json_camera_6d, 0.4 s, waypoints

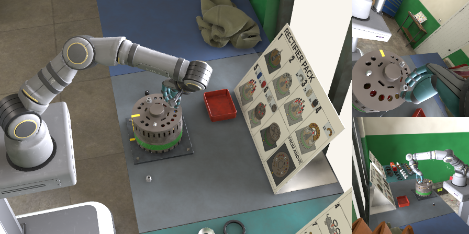R -10 -45 1531, 2 65 76, -57 -62 54, 21, tips 13 22 104, 20 56 105, 6 56 105. Base. Camera 1279, -2 -65 -76
{"arm": {"position": [-0.010, -0.045, 1.531], "rotation": [-0.822, 0.444, -0.356, -0.569, -0.618, 0.543], "gripper": 0.021, "thumb": [0.013, 0.022, 0.104], "index": [0.020, 0.056, 0.105], "middle": [0.006, 0.056, 0.105]}, "base": [0.000, 0.000, 0.000]}

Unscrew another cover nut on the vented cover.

{"arm": {"position": [-0.010, -0.048, 1.527], "rotation": [-0.991, -0.090, 0.102, 0.135, -0.756, 0.640], "gripper": 0.021, "thumb": [0.013, 0.021, 0.104], "index": [0.020, 0.056, 0.105], "middle": [0.006, 0.056, 0.105]}, "base": [0.000, 0.000, 0.000]}
